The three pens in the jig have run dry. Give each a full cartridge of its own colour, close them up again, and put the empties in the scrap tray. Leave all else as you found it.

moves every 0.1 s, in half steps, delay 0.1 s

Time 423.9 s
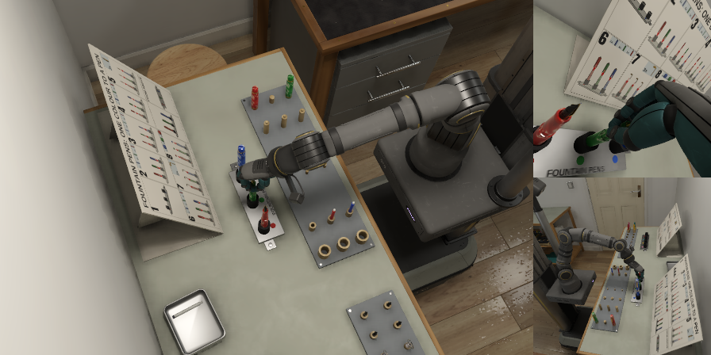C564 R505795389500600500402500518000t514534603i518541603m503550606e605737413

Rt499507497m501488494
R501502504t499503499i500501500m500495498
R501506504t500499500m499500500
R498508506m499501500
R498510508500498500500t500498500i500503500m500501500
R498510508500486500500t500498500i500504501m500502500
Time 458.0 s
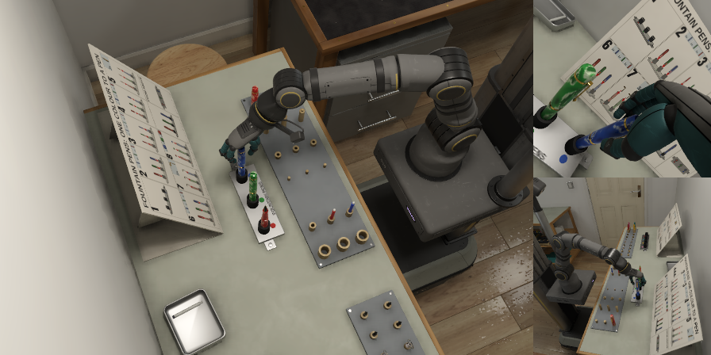C564 R498789406500600502408500461027t513519605i518559606m504559606e599736426

Rt500505500i500494500m500494500
Rt500504500m500495500
Rt500504500i500495500m500494500
Rt500504500i500494500m500494500
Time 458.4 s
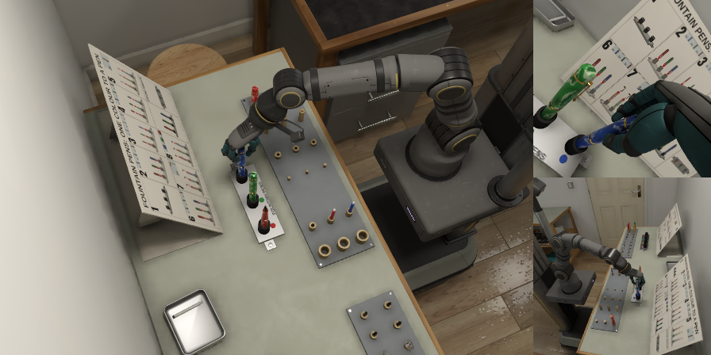C564 R498789406500600502408500461015t513525605i518553606m504552606e599736426

Rt500499500i500494500m500499500
Rt500504499i500497499m500498499
Rt501511496i499494497m500496497
Rt501518494i499491496m500494497
Rt501512496i499493497m500495498
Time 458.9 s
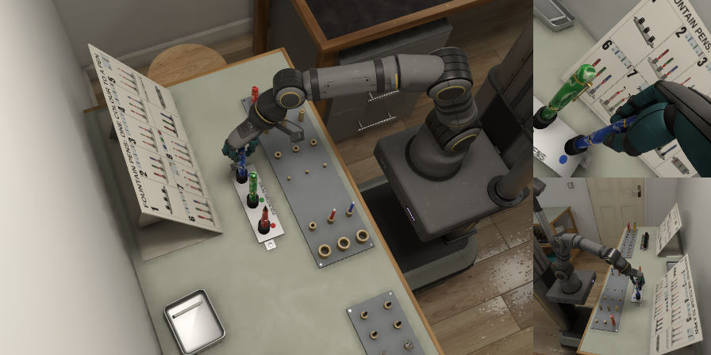C564 R498789406500600502408500461011t513526604i518550605m503550605e599736426

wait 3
R499496502
R499494502
R499492502
R499490502
R499488502t500513496i500492497
R499486502t500514495i500490496m501494497
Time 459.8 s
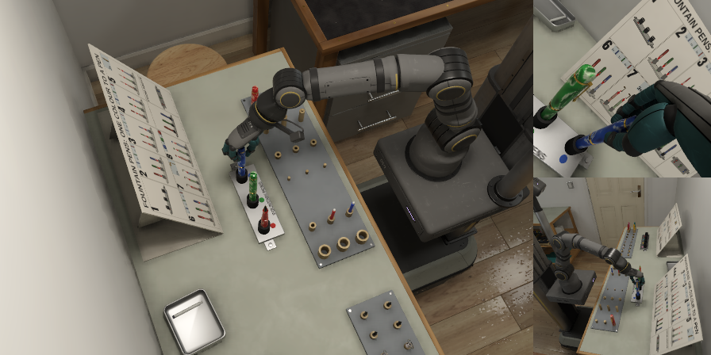C564 R498788406500600502408501461011t513527604i517550605m503551606e599736426

R500488500t501516495m501493497
R500492500t501511497i499494498m500495498
R500492500m500495498
R500492500
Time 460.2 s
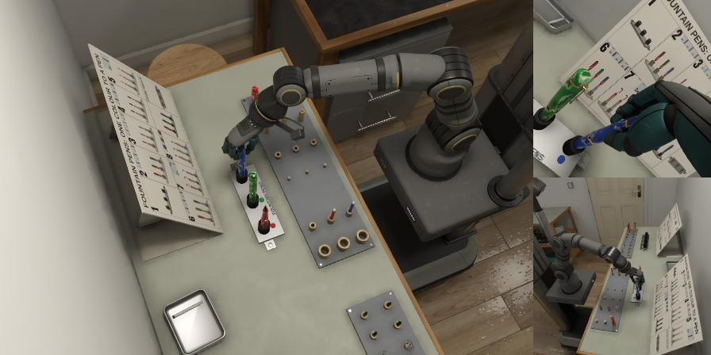C564 R498786406500600502408500461011t513527604i518549605m503550605e599736426

hold
hold
hold
R500484500
R499466502
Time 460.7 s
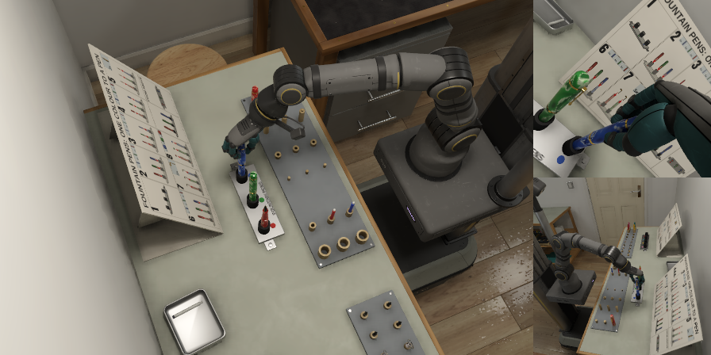C564 R498786406500600502408500461011t513527604i517550605m503550605e599736426

R499440502
R499420502
R503410505
R506414514
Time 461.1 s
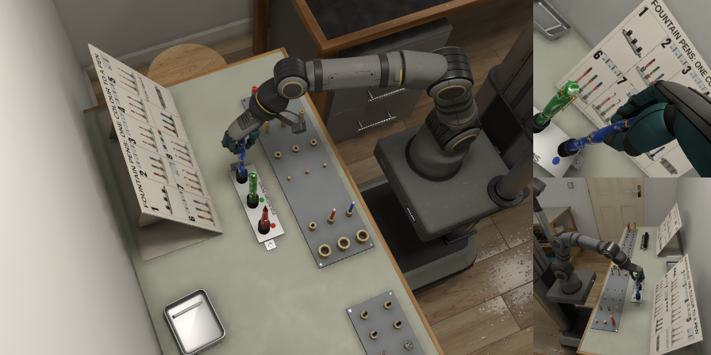C564 R498778406500600502408500461011t513527604i517550605m503550605e599736426

R520440536
R533472556
R546496575
R553510585
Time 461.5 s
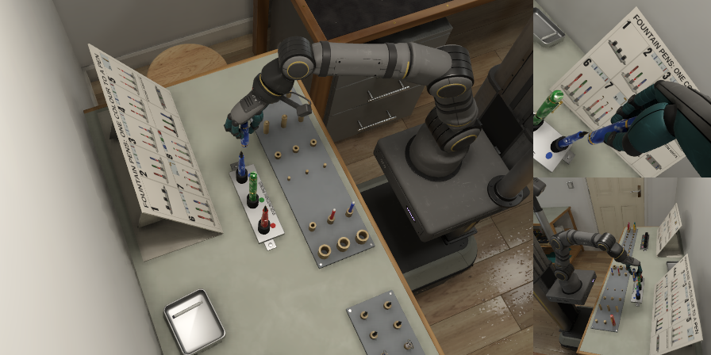C564 R501768410499600502408500461011t513527604i517550605m503550605e601736428

R557516587
R556518584501500498500
R553522581t500513496i500492498
R546526581t500515495i500491497m501494497
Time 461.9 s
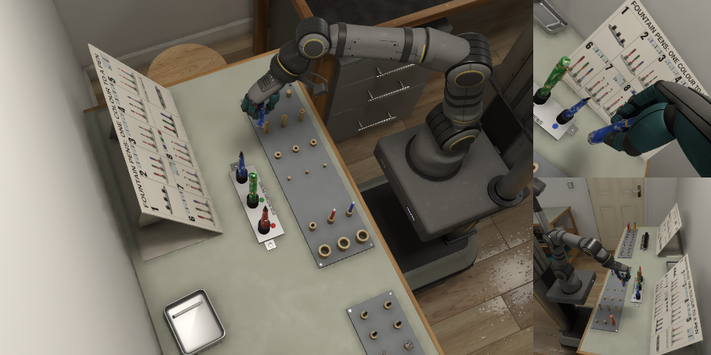C564 R509770423499600502408500461011t513527604i517550605m503550605e610733432

R542530582502500499500t500513496i500493497
R539536583t500511497i499494498m500495498
R534540588i499495498
R529540590502500501500
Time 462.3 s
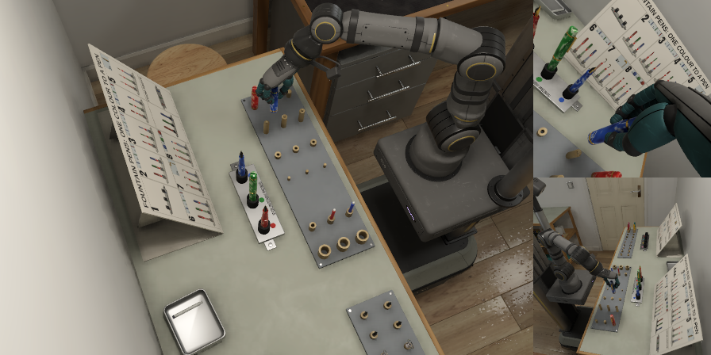C564 R517774436500600502408501461010t513527604i518549605m504551605e616732435

R527542590
R529544588504500499500
R530546587
R530548587
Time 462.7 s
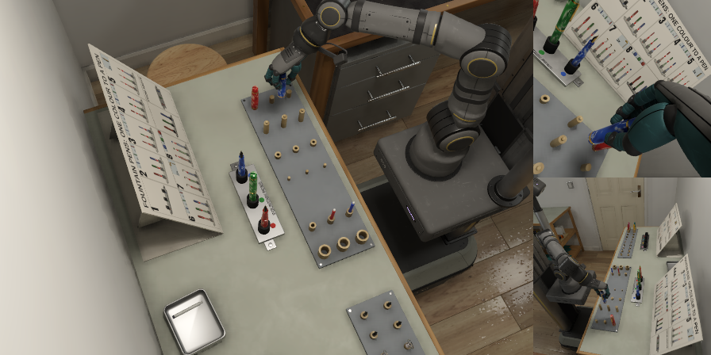C564 R521781450499600503408501461010t512527604i518549605m503551606e618732437

R526556579
R521564567
R515566546502500501500
R510560528
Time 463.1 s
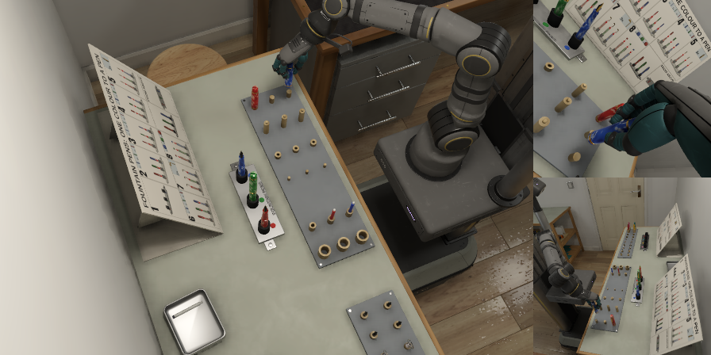C564 R526789463500600504408501461010t512527604i518549605m503551606e617732438

R505548512
R503538505
R500524500
hold
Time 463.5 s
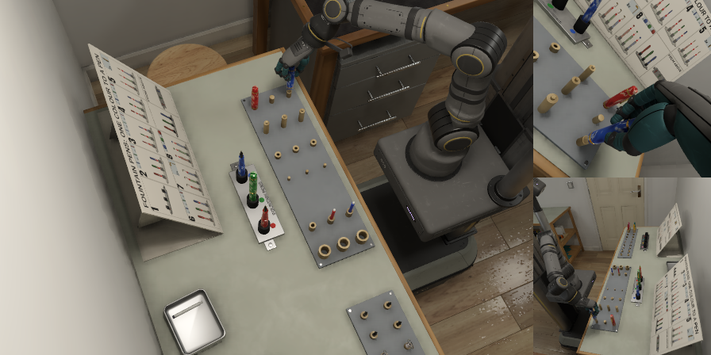C564 R527798466499600505408501461010t512527604i518549605m503551606e615732438

hold
hold
Rm501494497
hold
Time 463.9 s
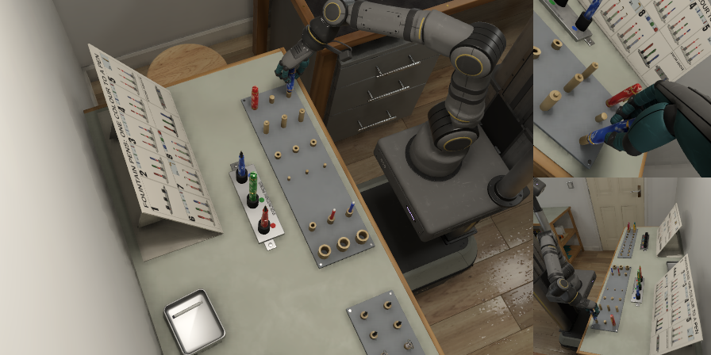C564 R527799466499600505408501461010t512527604i518549605m503551606e615732438

hold
R496502499
R497506497
R497510497
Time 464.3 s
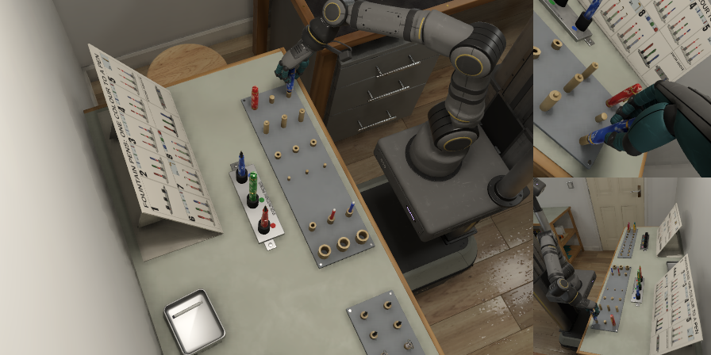C564 R527799466499600505408501461010t512527604i518549605m503551605e614732438

R498514499
R498514499
R498514501
R496514501
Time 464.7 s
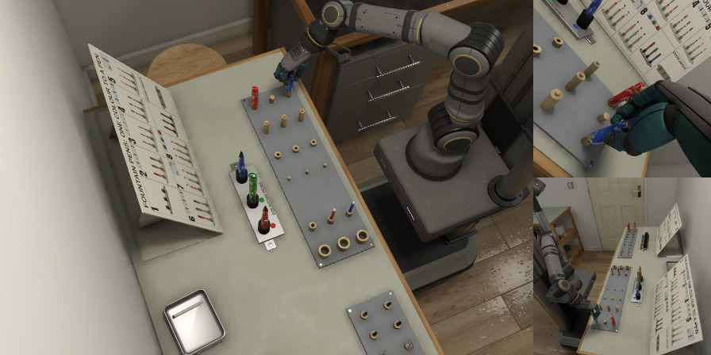C564 R527801466499600505408501461010t512527604i518549605m503551605e614732438

R496512499
R498512499
R501512498
R500514500
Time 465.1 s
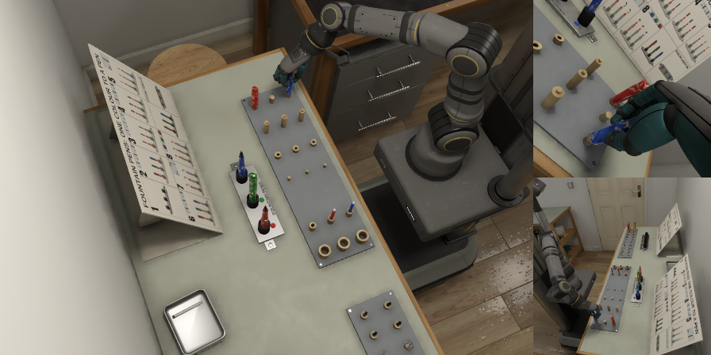C564 R527803466499600505408501461010t512527604i518549605m503551605e613733438

R500514500
R500512500
R498512499
R498512499
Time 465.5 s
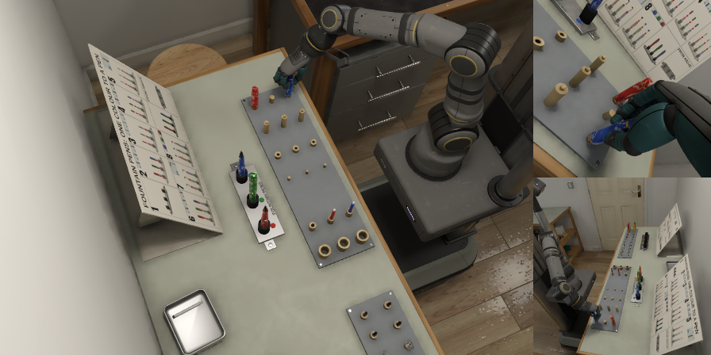C564 R527806466499600505408501461010t512527604i518549605m503551605e612733437

R498512499
R500512500
R500510500t501512496
R500508500
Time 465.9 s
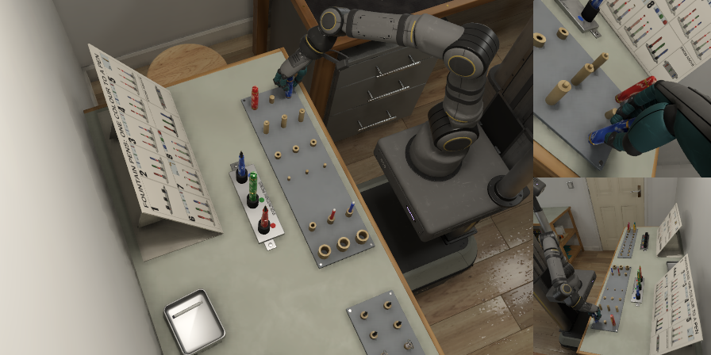C564 R527808466499600505408501461010t512527604i518549605m503551605e611733437

R498500499t502513495
Rt502514495i500494498m501493497
hold
hold
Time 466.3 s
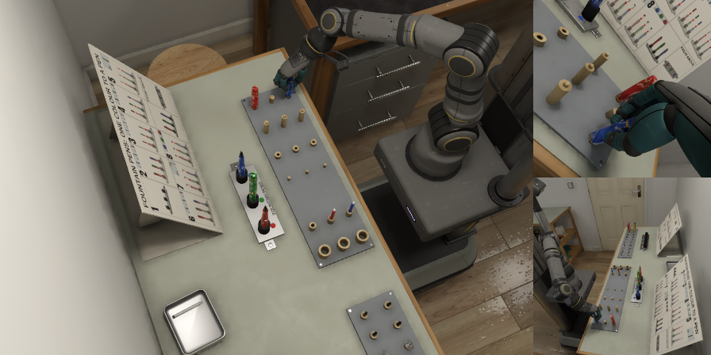C564 R527808466499600505408501461010t513527604i518549605m504550605e611733437

Rt500514496
hold
Rt500512496i499495498m500494498
Rt500505498i500498499m500498499
Rt500500499i500501500m500501500
Rt500499500i500501500
Rt500499500i500502500m500502500
Rt500498500i500502500m500502500
Rt500496500i500505500m500505500
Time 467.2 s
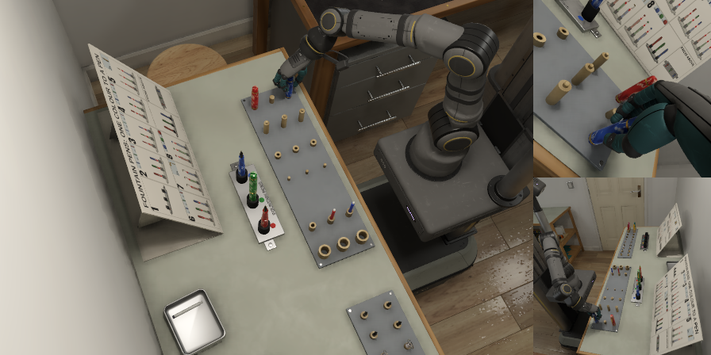C564 R527808466499600505408501461014t513525604i518550605m504552605e611733437

Rt500491500i500510500m500509500
Rt500493501
Ri500506501
hold
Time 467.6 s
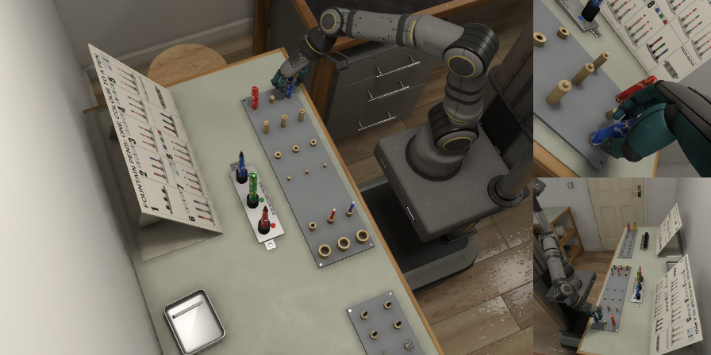C564 R527808466499600505408501461029t513518604i518559605m504560605e611733437

Ri499501500
hold
Ri500501500
R500498500i500501500
R500488500
R500472500
R500448500
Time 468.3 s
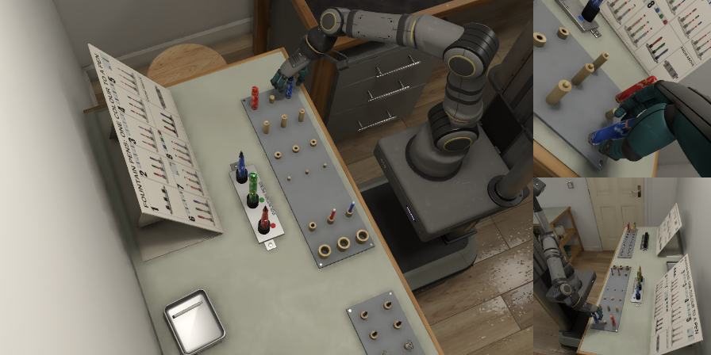C564 R527807466499600505408501461033t513516605i518562605m504562605e611733437

R502430501
R497420491498502499500
R491418481498506499500
R481428461498514499500
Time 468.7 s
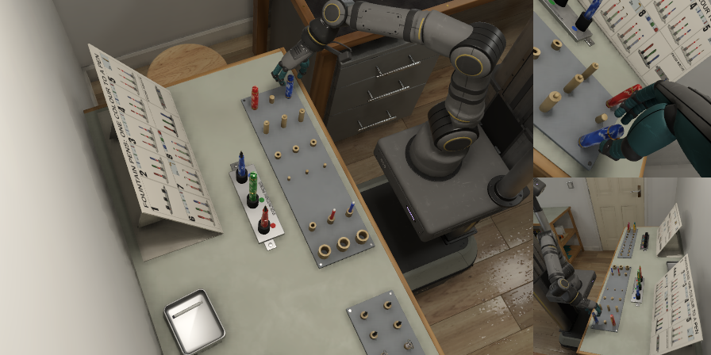C564 R527798466499600505408501461033t513516605i518562605m504562605e615732438

R474438442498520499500
R468450426498524499500
R469456417496526501500
R470458413496528501500
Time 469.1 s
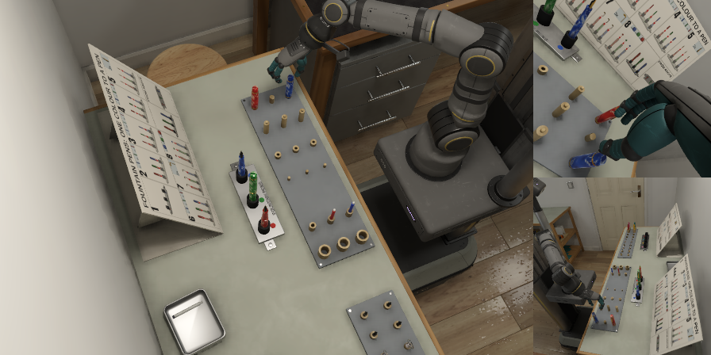C564 R524788458500600504405501470033t513516605i518562605m504562605e619732437

R470458413496528501500
R468466415498530501500
R465476416498534501500
R461482417499538502500
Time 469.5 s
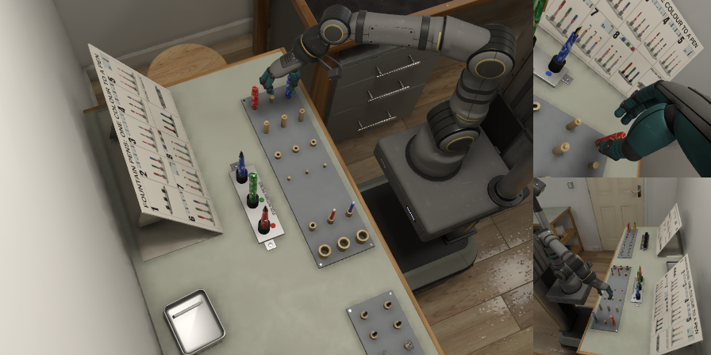C564 R519781445501600502401501484033t513516605i518562605m504562605e621732436

R456486418500540500500
R454488417500542500500
R454490417499542502500
R457490414499542502500
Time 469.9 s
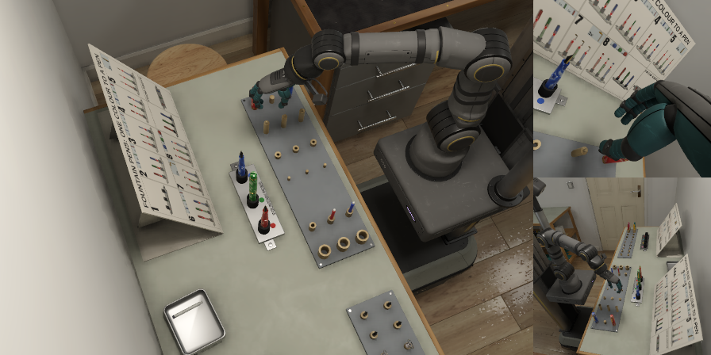C564 R513779432501600502400501505033t513516605i518562605m504562605e617732434

R457492414499540502500
R457496414499540502500
R456504418499538502500
R455522428499536502500
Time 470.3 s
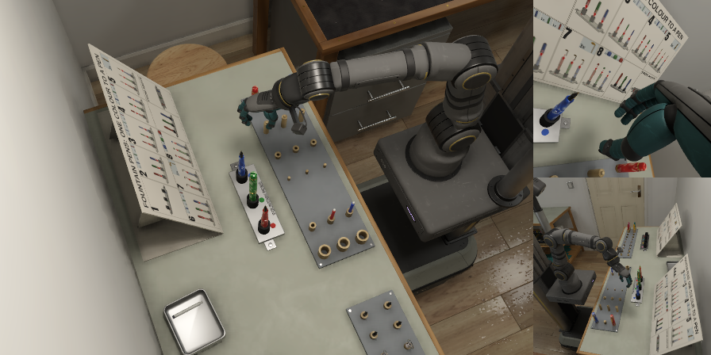C564 R506777418501600502404501527033t513516605i518562605m504562605e609733430

R456542438499530502500
R465562456499522502500
R477578474
R489578488
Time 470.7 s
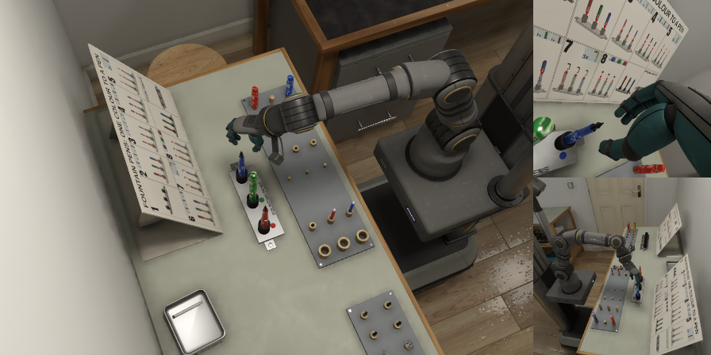C564 R500783407501600501410500543033t513516605i518562605m504562605e599737423

R495570496
R500554500
R499540502
R502524501
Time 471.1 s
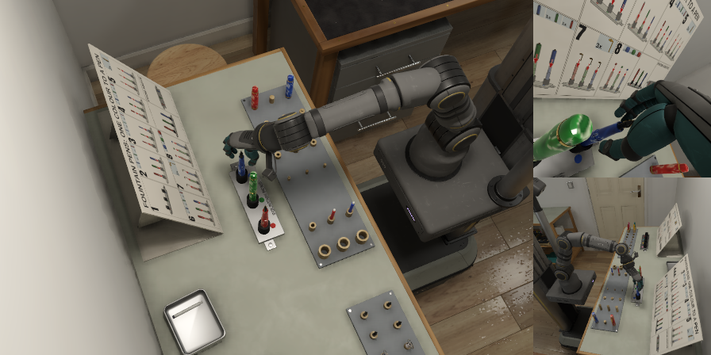C564 R498794406500600501411500545033t513516605i518562605m504562605e597738422

hold
hold
hold
R499500502
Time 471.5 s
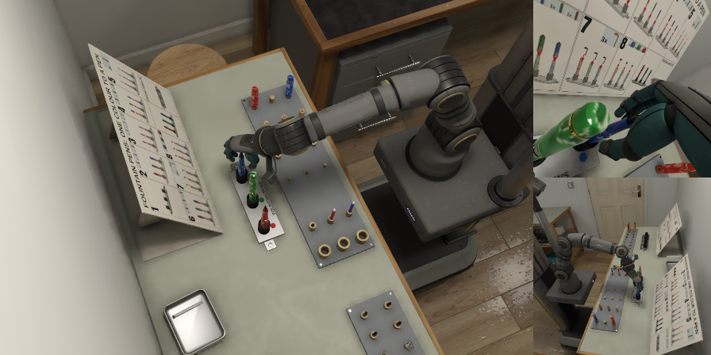C564 R499797406500600501411500545033t513516605i518562605m504562605e596738422

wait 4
R498500501
hold
hold
hold
Rt500503499i500499500m500498500
R499500502t500507499i500496500m500495500
R501500502t500506500m500495500
Ri500496500m500495500
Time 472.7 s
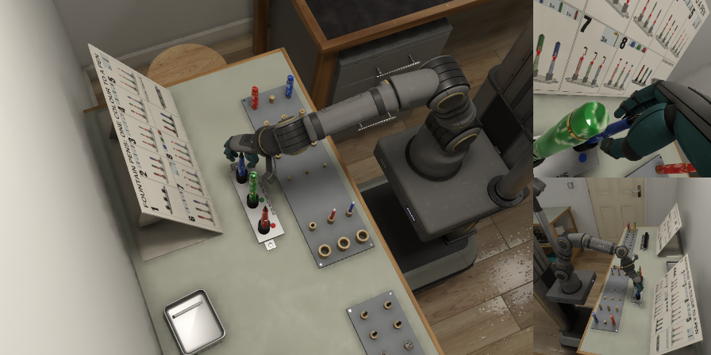C564 R498797406500600501411500545027t513520604i518560605m504559605e596738422

Rt500503500i500496500m500495500
Rt500504500i500496500m500495500
Rt500504500i500496500m500495500
Rt500504500i500496500m500495500
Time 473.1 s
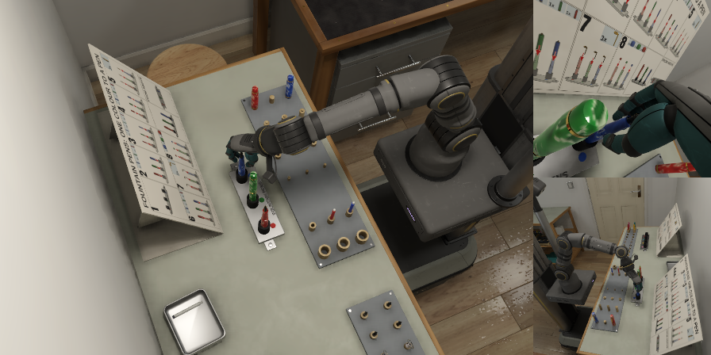C564 R499797406500600501411500545017t513525605i518555605m504553605e597738422

Rt500505500i500495500m500495500
Rt499505500i500495500m500495500
Rt499505500i500495500m500494500
Rt500500499i500500499m500494500
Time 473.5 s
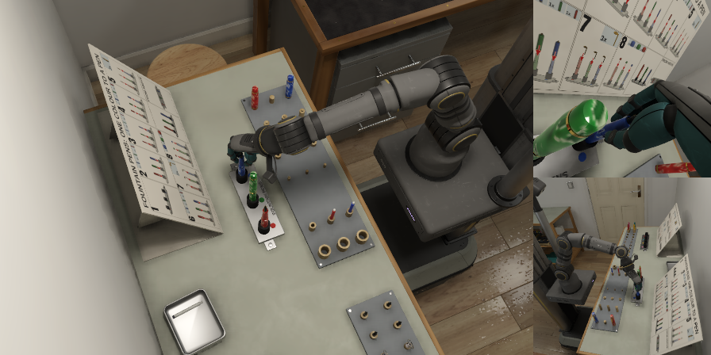C564 R499797406500600501411500545008t513529605i518551606m504547606e597738422

Rt501507497i500495498m500498498
Rt502515494i499490496m500498497
Rt502517494i499489496
Rt502515495
hold
Ri500489496
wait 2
R498500501500490500500t503517493i499487495m500498499
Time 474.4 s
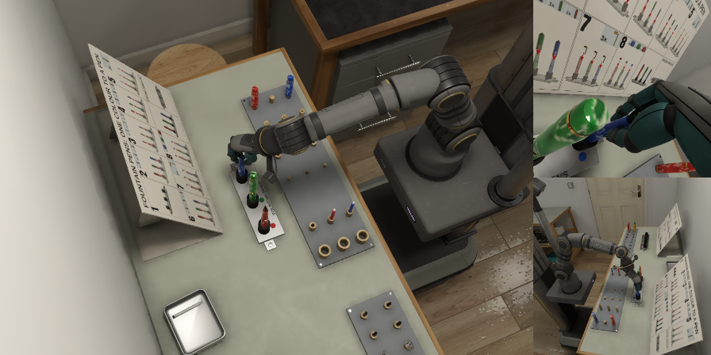C564 R499797406500600501411500545003t512531604i518551605m504544604e597738422

R498500501500480500500t503520491i498485494m500497499
R499500504500472500500t504523490i498483493m500496499
R499500504501470498500t504525488i499481492m500496498
R499500504501468498500t505528486i500479491m500496498
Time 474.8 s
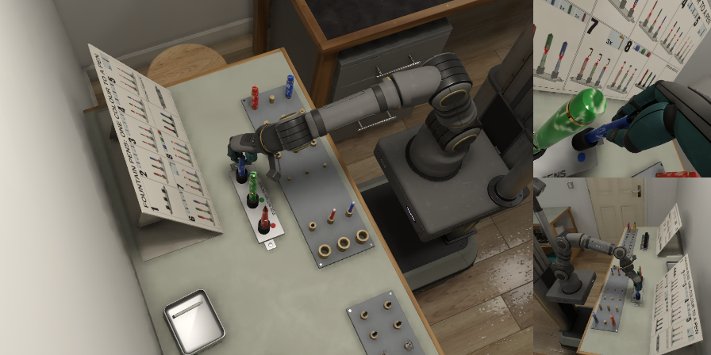C564 R499797406500600501407500536002t512531604i516551605m504542604e597738423

R499500504500468500500t505529485i501477490
R499500504500468500500
R499500504500468500500i498477489m501500500
R497500503500468500500t503528484m500501500
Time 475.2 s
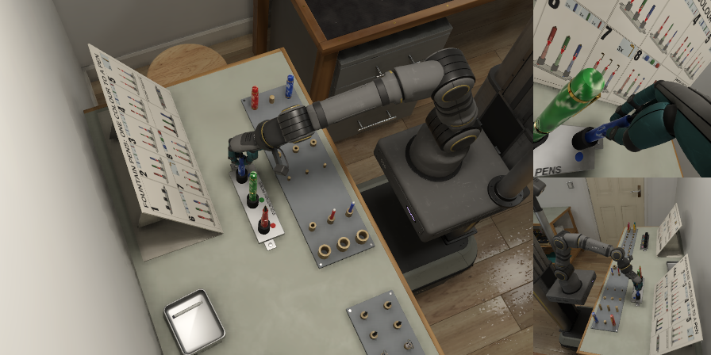C564 R499797406500600502402500520000t514532604i518551606m503539602e599737425

R497500503500470500500
R497500503498478499500
hold
hold
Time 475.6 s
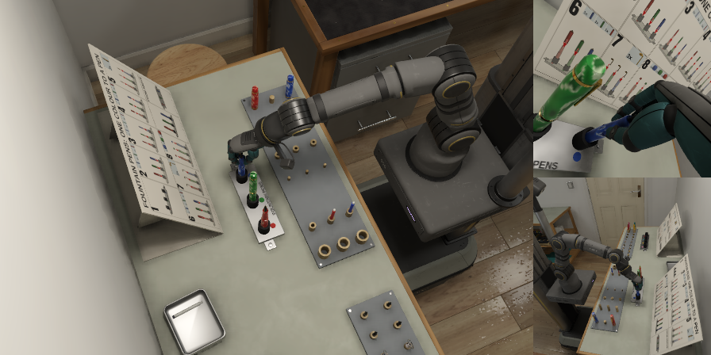C564 R499797406500600501400500505000t515533604i516551606m504540602e600736427

Rt501528485i500476488m500501502
hold
hold
hold
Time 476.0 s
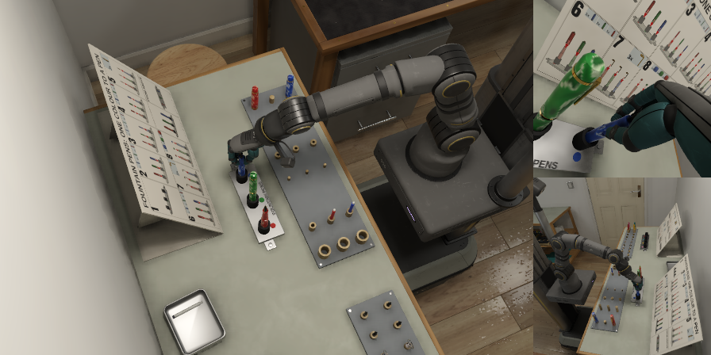C564 R499797407500600501400500504000t515533604i518551606m504540603e600736427

R497500503501484498500
R497500503501470498500
R497500503500458500500
R496500501500456500500
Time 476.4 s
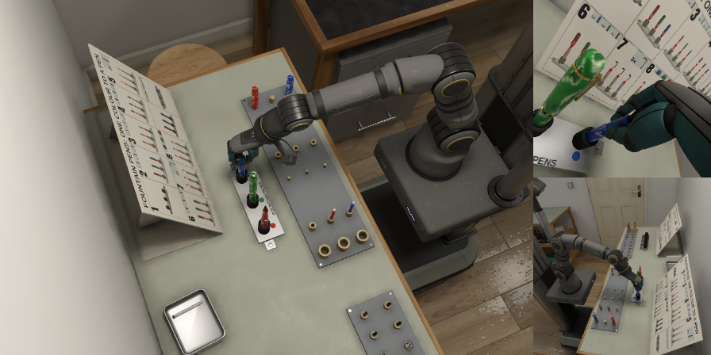C564 R499797407501600501400501495000t515533604i518551606m504540603e599736428

R496500501500466500500t500528485m500502500
hold
hold
hold
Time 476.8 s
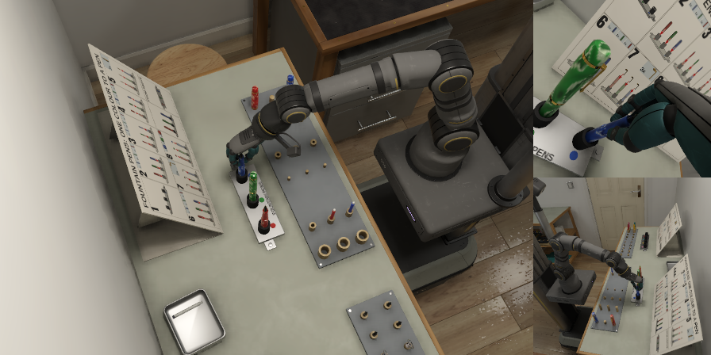C564 R499797407500600501402500478000t512533603i518550605m504541603e599736430

hold
hold
R498500501500486500500t509526487m500497500
R499500502500470500500t511520490i498483492m501494496
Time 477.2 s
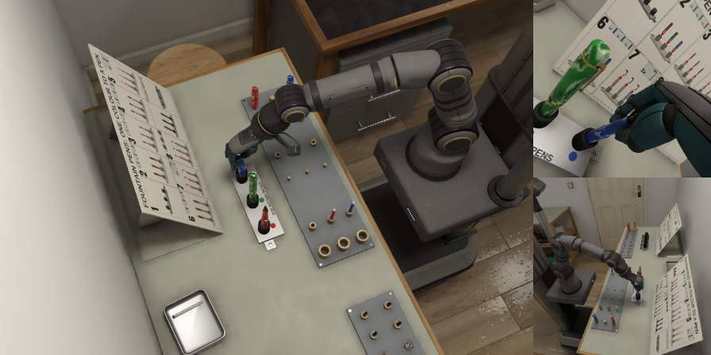C564 R498797407500600501403500477000t504539600i519548605m503545605e599736430

R501498502500458500500t511518490m501491495
R499498502500456500500t511519489i498482491
R499498502500466500500
Rt510520490i499480491m500491495
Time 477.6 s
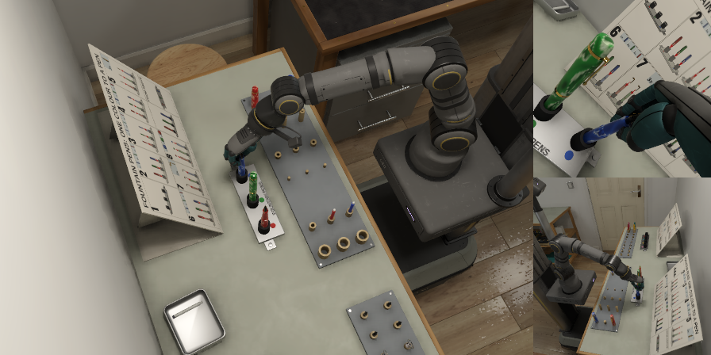C564 R498797407499600501409500458000t506541600i519548605m504544605e597737432

Ri496482492m500490495
hold
Ri497482491
Rt510519489m500488494
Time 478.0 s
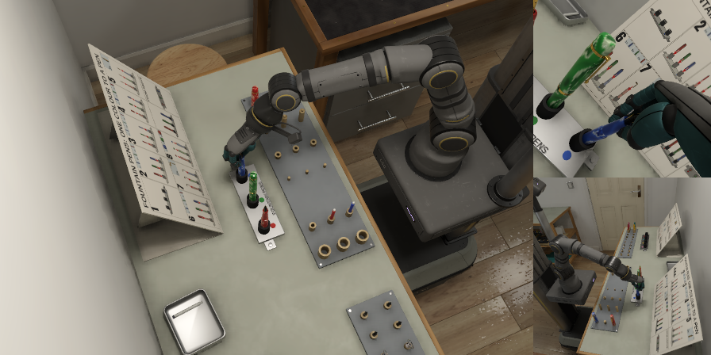C564 R497797407499600501412499453000t506542600i520547605m504545605e596737433

R504500499502498499500i496481491
R504500501502486499500
R506500502502472499500t511520489
R506500502501460498500i497481490
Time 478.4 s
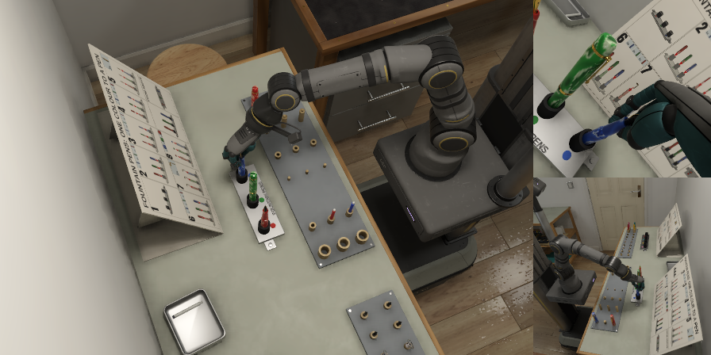C564 R497797407499600501413500450000t505542600i519546605m501545605e596737433

R506500502501456498500
R504500501501466498500
Ri498480490
hold
